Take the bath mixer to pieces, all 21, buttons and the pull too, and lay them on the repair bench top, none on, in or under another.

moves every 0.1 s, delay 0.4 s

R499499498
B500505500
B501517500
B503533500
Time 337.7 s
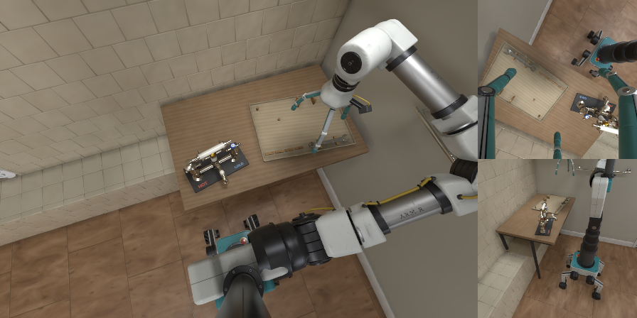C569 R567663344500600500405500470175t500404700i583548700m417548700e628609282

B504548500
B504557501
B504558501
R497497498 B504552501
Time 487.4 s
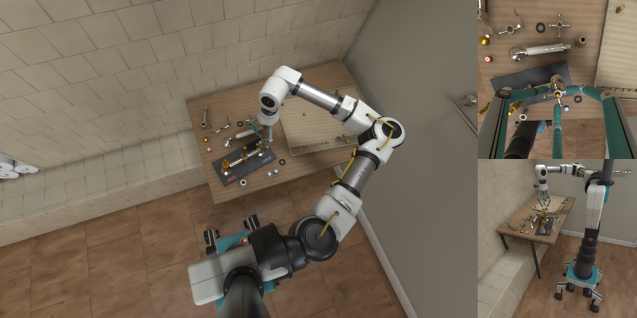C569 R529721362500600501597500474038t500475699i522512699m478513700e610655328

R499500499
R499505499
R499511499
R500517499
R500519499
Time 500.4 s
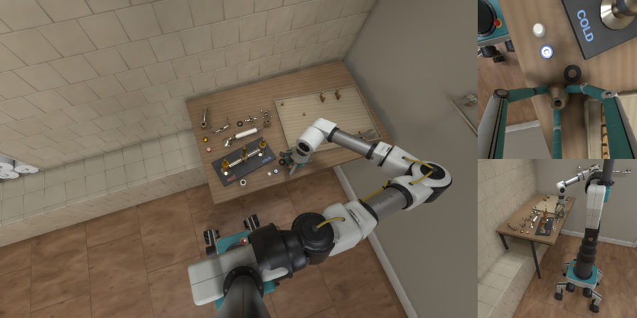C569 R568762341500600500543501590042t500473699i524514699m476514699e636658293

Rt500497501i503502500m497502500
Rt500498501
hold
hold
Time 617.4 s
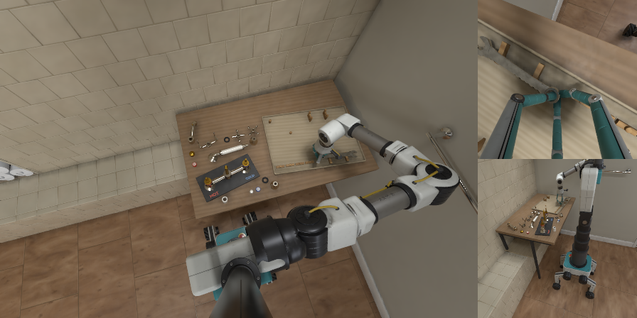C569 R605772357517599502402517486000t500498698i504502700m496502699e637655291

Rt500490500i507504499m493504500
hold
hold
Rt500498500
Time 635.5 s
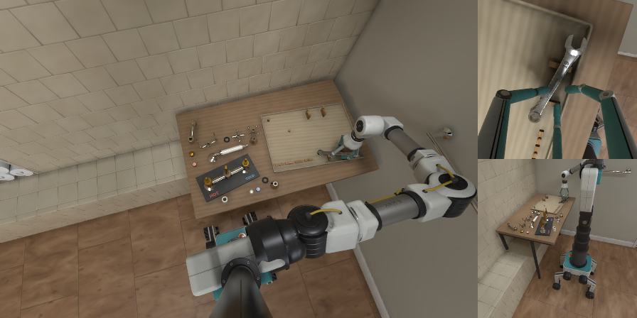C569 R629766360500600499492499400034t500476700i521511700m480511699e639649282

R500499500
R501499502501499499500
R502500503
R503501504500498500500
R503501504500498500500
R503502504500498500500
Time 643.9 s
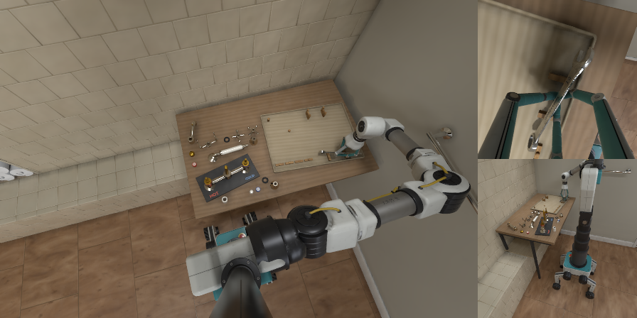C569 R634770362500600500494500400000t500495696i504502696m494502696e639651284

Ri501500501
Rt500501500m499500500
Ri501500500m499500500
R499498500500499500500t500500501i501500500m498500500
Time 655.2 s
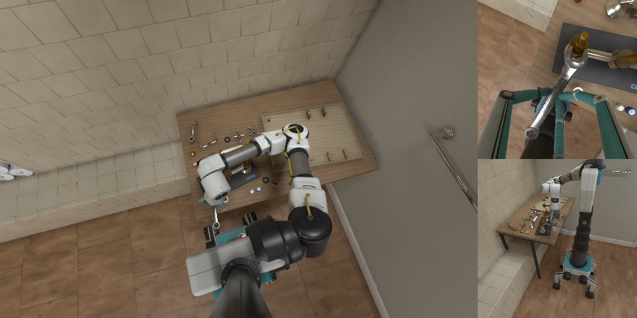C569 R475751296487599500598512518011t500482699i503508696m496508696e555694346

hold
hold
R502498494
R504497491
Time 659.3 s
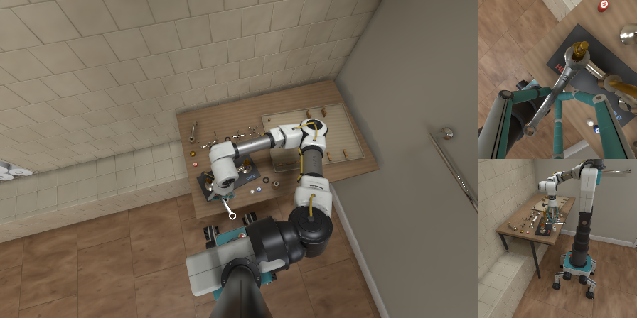C569 R484751303489599493578513561010t500480699i502506695m495506696e572687346

hold
hold
R502497497
R506496496
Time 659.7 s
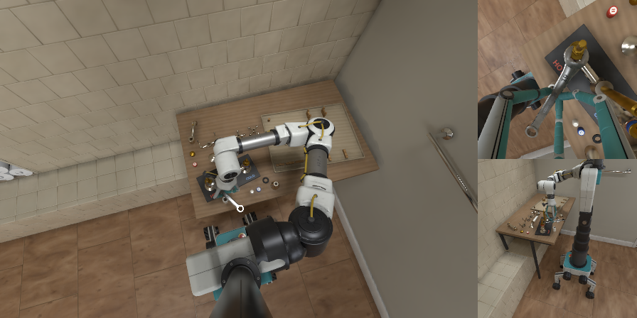C569 R486751306490599491566513574010t500481699i503507696m496507696e575684346

R510495493
R515494492
R523492492501501499500
R533491494501504498500
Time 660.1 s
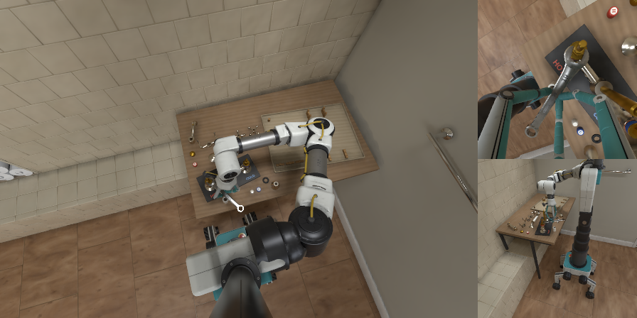C569 R487750306491599491565513575010t500481699i503507696m496507696e576684345

R546491500500511497500
R557493507499519497500
R564496515499524497500
R566498520499527497500
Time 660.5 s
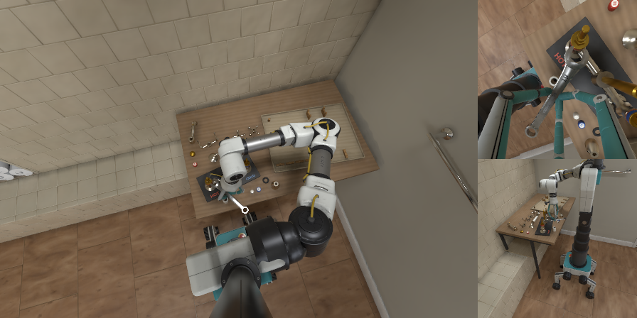C569 R494748304491599492566512574010t500481699i503507696m496507696e582682344

R565500523499528497500
R563501525499529496500
R563502526499529496500
R563503527499529496500
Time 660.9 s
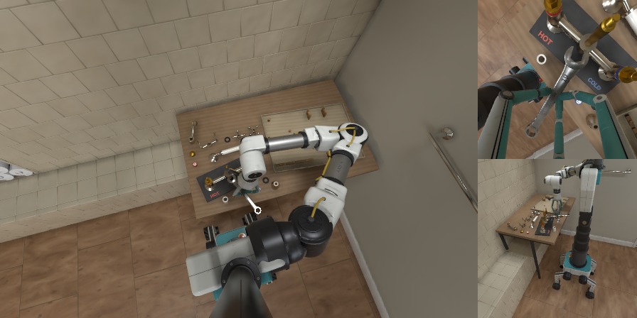C569 R514747309492599493582510556010t500481699i503507696m496507696e606676332

R563504527500530497500
R563505527500531497500
R563505527500532497500
R564505527500532497500
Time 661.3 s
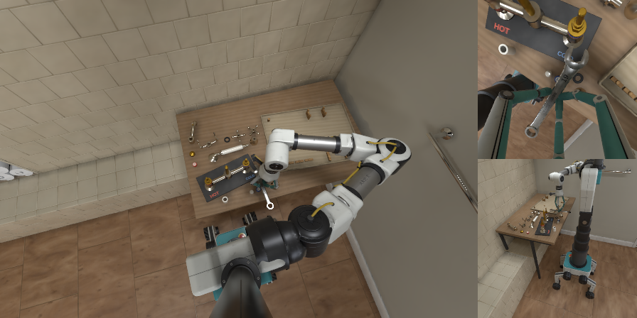C569 R535748318494600494596508525010t500481699i503507696m496507696e626666312

R564505526500532497500
R565505525500533497500e514479457
R564505524500533497500
R564504525501534497500
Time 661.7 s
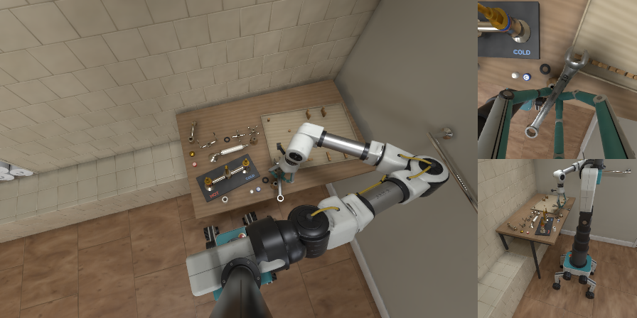C569 R556751327495600495599505489010t500481699i503507696m496507696e637656293

R565505524500534497500
R565505524501534497500
R565505523500535498500
R565505523501535498500
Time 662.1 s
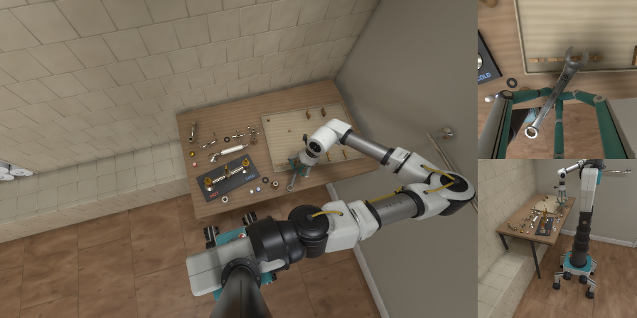C569 R578753336496600496588502453010t500481699i503507696m496507696e640649281

R565505524501534498500e501500494
R564507524501533498500
R563509525501532498500
R562512525501531498500
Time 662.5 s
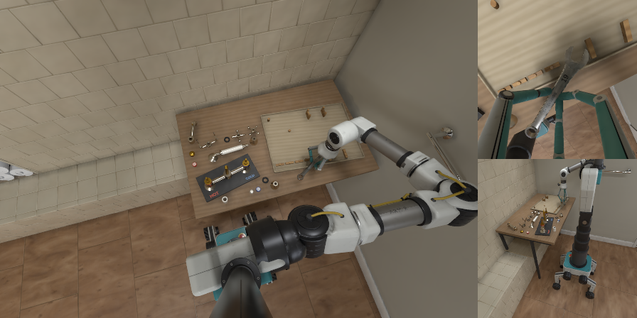C569 R599755345497600497563500422010t500481699i503507696m496507696e641646275

R556516524502524497500
R548521521502516498500
R531524514502508498500
R517525507
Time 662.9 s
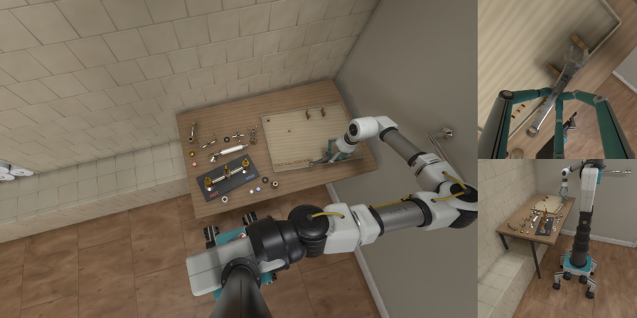C569 R621759354498600498529499404010t500481699i503507696m496507696e641647276

R505520502
R500514500
R498507499
hold
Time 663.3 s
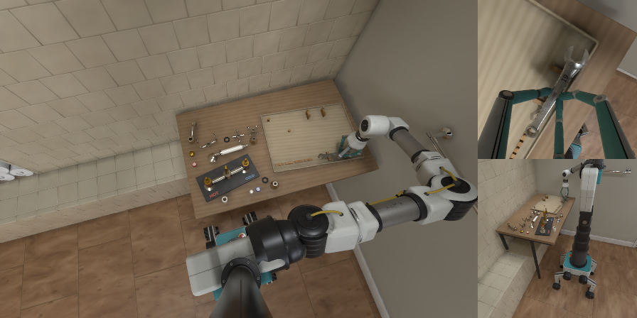C569 R633767360500600500515500401010t500481699i503507696m496507696e639650281

hold
hold
hold
hold
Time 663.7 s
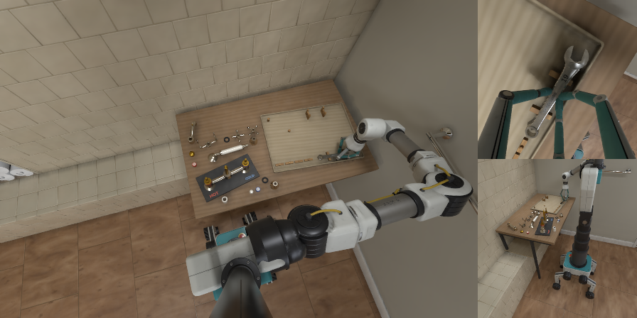C569 R634771360500600500515500401010t500481699i503507696m496507696e639651283

hold
R499497499
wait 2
Rt500515496i489491495m512491495
Rt500501500i500500501m500500501
Rt500499500i501500500m499500500
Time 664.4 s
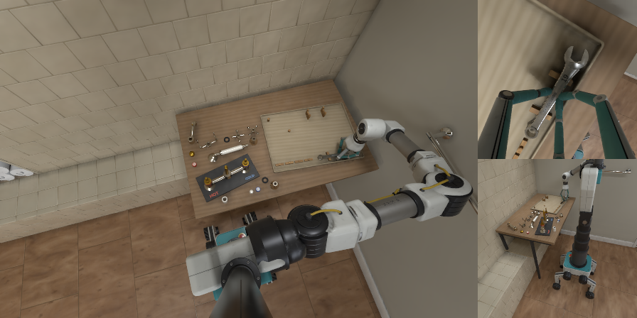C569 R634771360500600500515500401010t500481699i503507696m496507696e639651283

Rt500499499i501500499m499500499
Rt500499499i501500499m499500499
Rt500498500i502501500m498501500
Rt500495500i509503501m491503501
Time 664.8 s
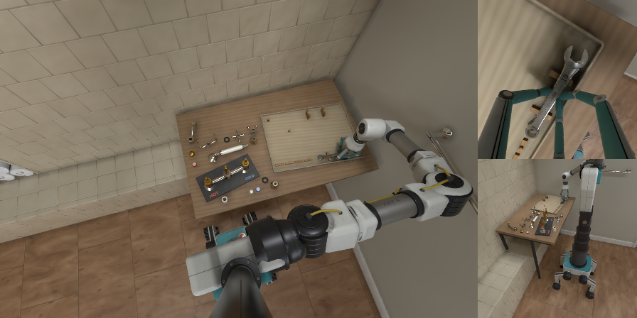C569 R634771360500600500515500401014t500479699i505509697m494508697e639651283

Ri512503502m489503502
Rt500499500i511502502m490502502
Rt500502501i506501502m494501502
Ri503501501
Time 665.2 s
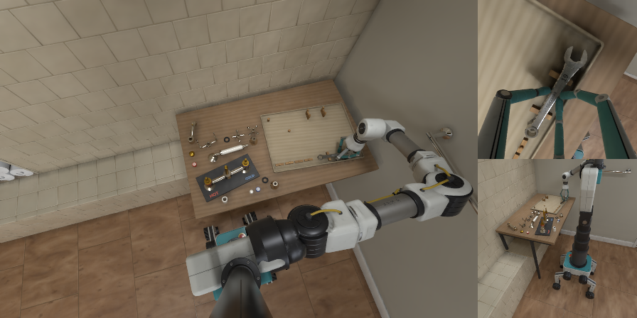C569 R634771360500600500515500401020t500476699i508510697m491509697e639651283

hold
R498494498
R498487498i501500501
R494478498500503500500t500496500i504502501m496502501
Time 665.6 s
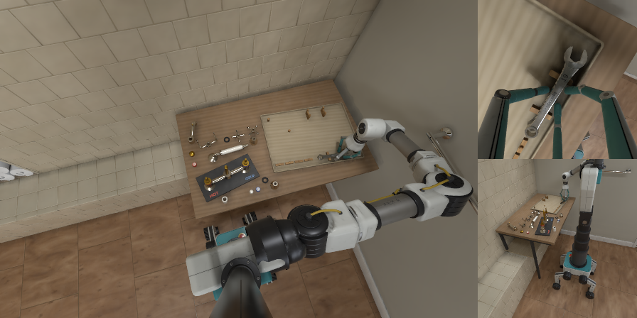C569 R634771360500600500515500401034t500476700i519512699m480512699e639651283

R487470497500509500500m496502500
R473467495499516500500i503501500e502497491
R458467494500521500500
R445470492500524500500
R438473491500524500500
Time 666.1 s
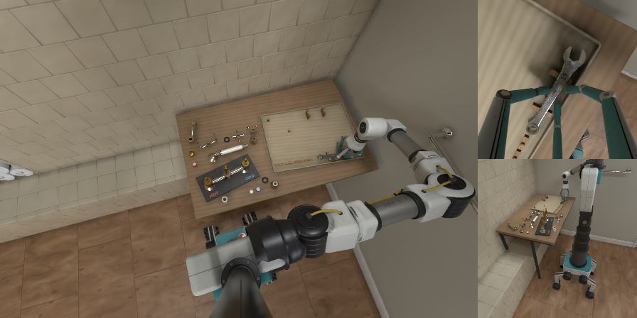C569 R633767360500600501513500401039t500474700i522513700m478513700e640649281

R435476490500523500500
R434479490499522501500
R433480489499522501500
R433481490499522501500
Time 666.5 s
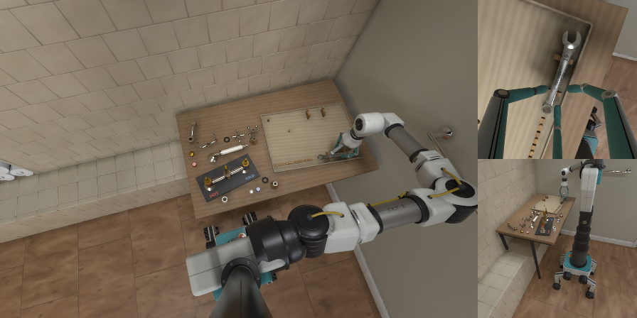C569 R620757358501600501490501401042t500472700i524514700m476514699e640648278

R432482490500521500500
R433483490500521500500
R433484489500521500500
R433484489500521501500
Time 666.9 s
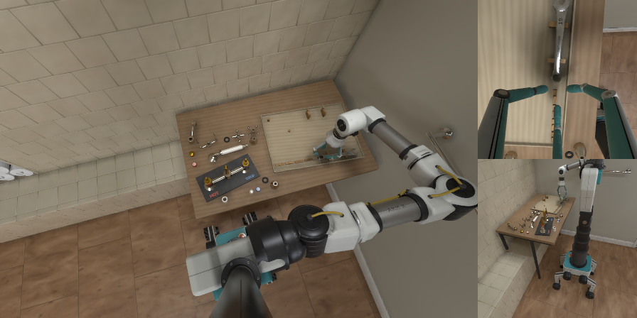C569 R598750355500600500465500406042t500472700i524514700m476514699e640649282

R432484490500521501500
R432485490500521500500
R432485490500521500500e476519547
R432486489500521500500e472516549
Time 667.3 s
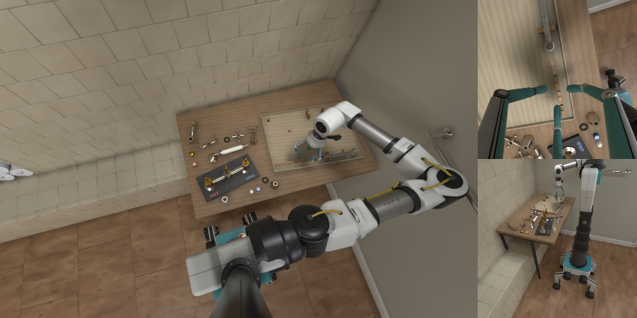C569 R576745352500600500443501418042t500472700i524514700m476514699e637654292

R433486489500521500500e469515549
R433487489500522500500
R432488489500523500500
R432489490500523501500
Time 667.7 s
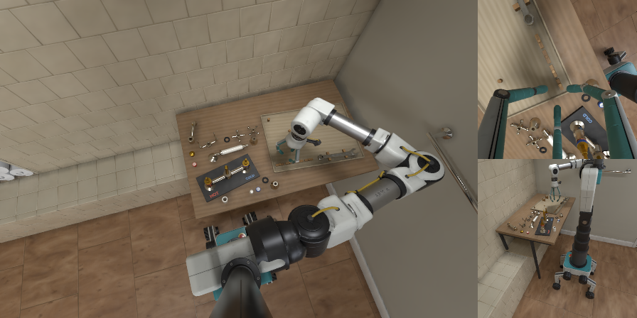C569 R554740349500600500425501433042t500472700i524514700m476514699e629661307

R436490490500523501500
R442492491500523501500
R454495492500521500500e462507529
R467498494500519500500
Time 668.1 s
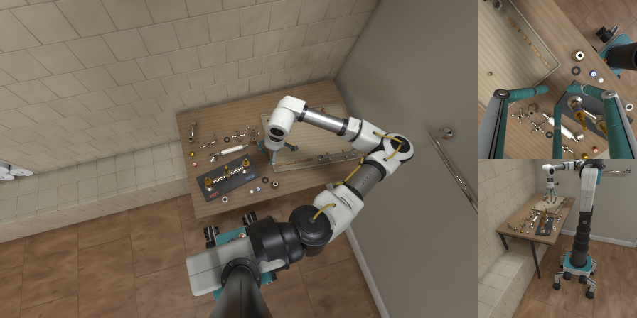C569 R532736345501600500411501454042t500472700i524514700m476514699e614667326

R480500496500514500500
hold
hold
hold
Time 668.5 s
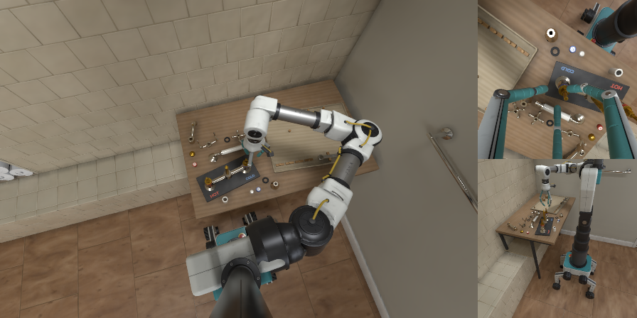C569 R514734342500600500402500478042t500472700i524514700m476514699e600670337

hold
hold
hold
hold
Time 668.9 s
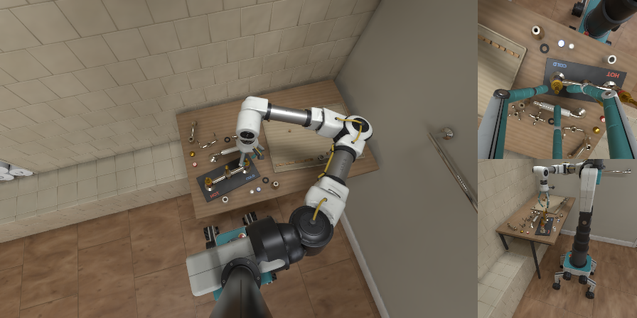C569 R511734342500600500401500488042t500472700i524514700m476514699e598670338

hold
R500506499
R500515499
R500529499
R499537498
R499538498
R499532498
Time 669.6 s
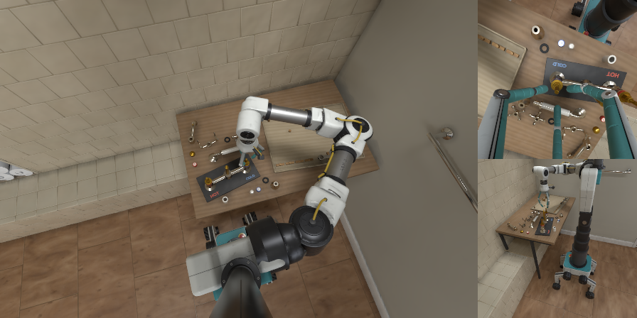C569 R511735342500600500401500488042t500472700i524514700m476514699e598671338

R499523499
R499516499t500503500i497498500m502499500
Rt500506500i495497500m504498500
R500504499i495497500
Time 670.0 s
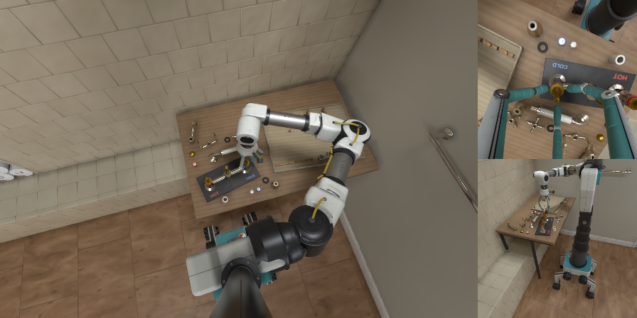C569 R511747342500600500401500488042t500472700i524514700m476514699e599676337

Rt500505500i496498500m504498500
Rt500503499i497498499
Rt500507498i492495497m508495498
R499499498500496500500t500510497i488493496m512492496
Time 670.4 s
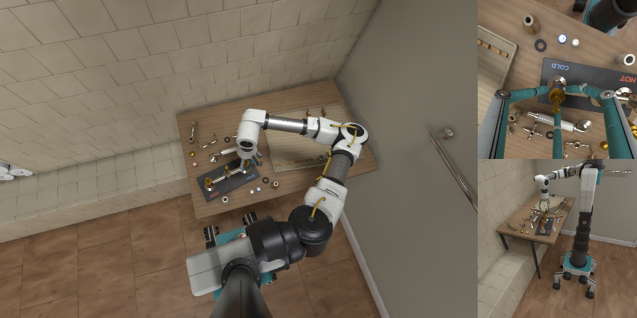C569 R511752342500600500401500488035t500476700i520512700m479512699e599678336

R499499498500476500500t500509497
R499498498500452500500i489494496m511493496e503492500
R499498499500433500500i491494496
R499498499500426500500
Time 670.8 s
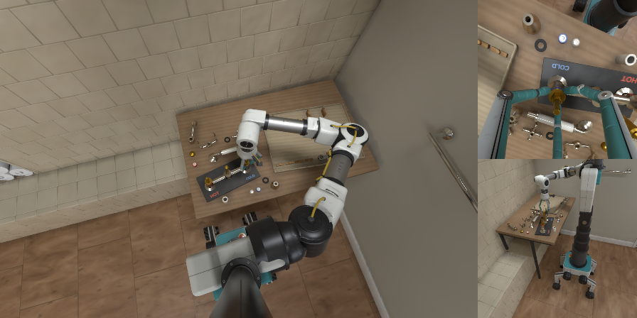C569 R511753342500600500401500487029t500479699i517510699m481511699e599678336

R499499499500424500500
R498498499500423500500e502491501
R498498499500423500500
R498498499500423500500t500512497i488493496m513494496
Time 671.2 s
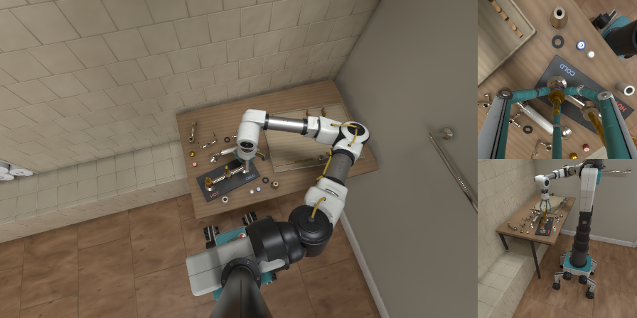C569 R511753342500600500428500431029t500478699i516510699m481510699e599676337

R498498498500423500500t500513496i486491495m515492495
R498498498500423500500i485491495e502491501
R498498498500422500500t500513496i484491495
R498498497500422500500m514490495
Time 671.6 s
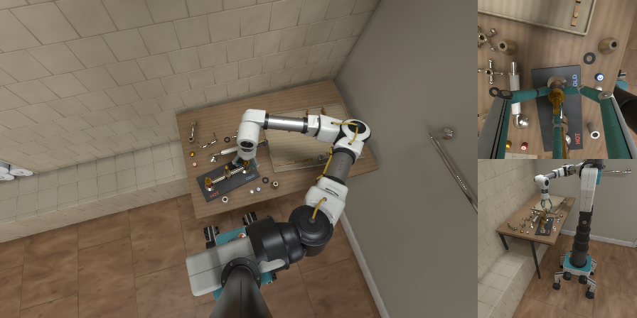C569 R511753342500600500507500400029t500479699i517510699m482511699e598673337

R499498497500422500500
R499498497500423500500
R499498497500423500500e502491500
R499498497500423500500
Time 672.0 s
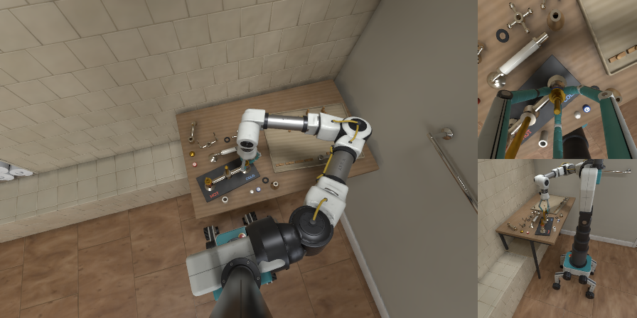C570 R510753342500600500582500443028t500479698i518510699m483511699e598671338

R499498497500423500500
R499498497500423499500
R499498497500423499500
R499499497500423499500e503493500
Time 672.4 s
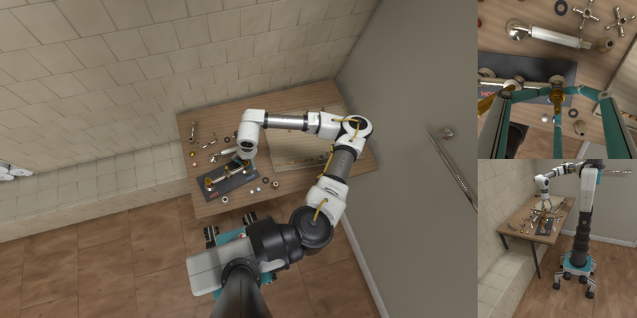C570 R510753342500600500596500527028t500480698i518510699m482511699e598668338

R500499497499423500500
R500498498499422500500t500511497i484489494m515489494
R500498498499422499500
R500498498500423499500e502493500
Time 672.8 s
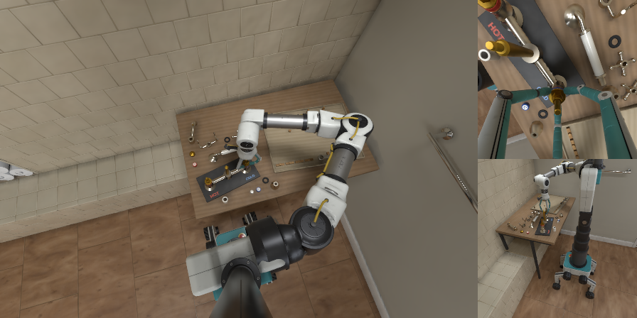C570 R510753342500600501540499591028t500480698i517510699m482512699e598667339

R500498498500423499500
R500498498500427500500t500508498i489492496m513492496
R500499498500447500500t500503499i496497499m504497499
R500499499500471500500t500499500i501500500m500501500
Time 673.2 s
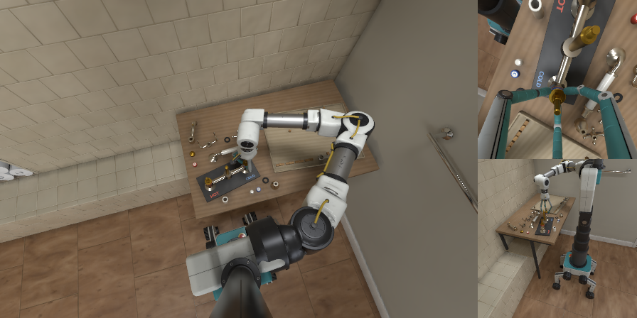C569 R510753342500600500454500589028t500480698i517510699m481511699e597665339

Ri502501500m499501500
Rt500498500i502501500m499501500
Rt500498500i502501500m499501500
Rm499501500
